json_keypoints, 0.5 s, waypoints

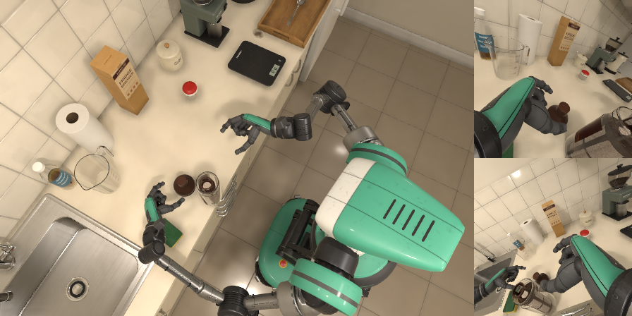R 498 -44 282, 43 75 -51, 87 -50 0, 47, tips 15 4 124, 15 89 125, 6 44 74, -10 40 66, -22 39 60. L 617 169 128, -15 -82 -55, -98 18 0, 51, tips 15 -2 125, 15 -92 126, 6 -44 74, -10 -40 66, -22 -39 60. Camera 315 272 1156, 15 -29 -94, -88 -47 1
{"right": {"points": [446.6, -133.3, 343.3, 468.8, -27.2, 282.0, 526.9, -60.3, 282.1], "thumb": [14.6, 4.4, 124.1], "index": [14.7, 89.1, 125.2], "middle": [6.3, 43.6, 73.9], "ring": [-9.8, 40.3, 65.9], "little": [-21.7, 39.1, 59.8]}, "left": {"points": [634.6, 267.5, 194.8, 581.7, 175.6, 128.4, 651.6, 162.8, 128.5], "thumb": [15.3, -1.8, 124.8], "index": [15.0, -92.1, 125.7], "middle": [6.2, -43.7, 73.8], "ring": [-9.6, -40.0, 66.3], "little": [-21.6, -39.1, 59.9]}}

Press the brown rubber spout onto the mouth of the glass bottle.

{"right": {"points": [446.7, -133.2, 343.2, 468.8, -27.0, 281.9, 526.9, -60.1, 282.0], "thumb": [14.6, 4.5, 124.1], "index": [14.7, 89.3, 125.2], "middle": [6.3, 43.3, 73.4], "ring": [-9.8, 40.3, 66.0], "little": [-21.2, 39.1, 59.3]}, "left": {"points": [645.6, 257.1, 174.8, 593.0, 165.4, 107.8, 662.6, 152.8, 107.9], "thumb": [15.3, -1.6, 124.8], "index": [15.1, -92.5, 125.7], "middle": [6.2, -43.7, 73.7], "ring": [-10.4, -40.2, 66.0], "little": [-20.7, -39.1, 59.1]}}
